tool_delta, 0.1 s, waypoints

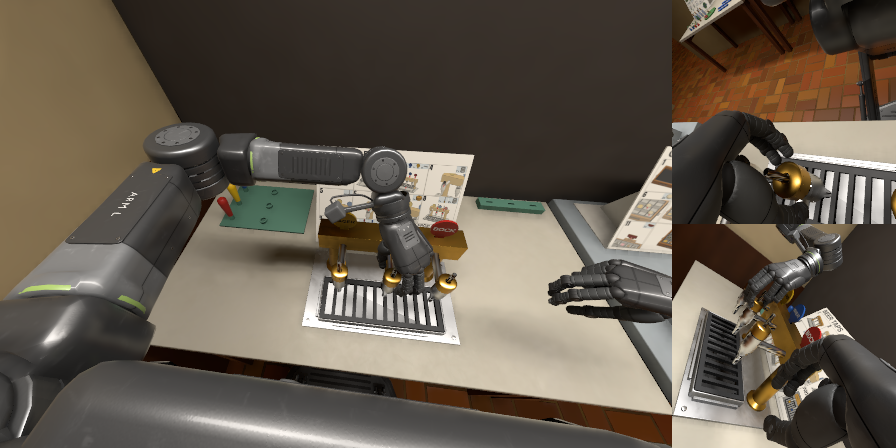R 411 406 130, -36 91 18, -82 -40 41, 26, tips 15 26 124, 24 67 126, 7 68 126, -10 40 66, -21 39 60. L 114 430 193, 0 100 0, -52 0 85, 46, tips 15 -16 125, 24 -77 125, 6 -77 126, -10 -40 64, -22 -40 57. Base. Head 7 52. Camera 629, 0 80 60, 100 0 0

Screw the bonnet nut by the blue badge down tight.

R500499500500500500501t500499500i500499500m500500500r500500500l500500500 L500500500500500487501t500500500i500501501m501500499r500500501l500500501 B500500500 E499500
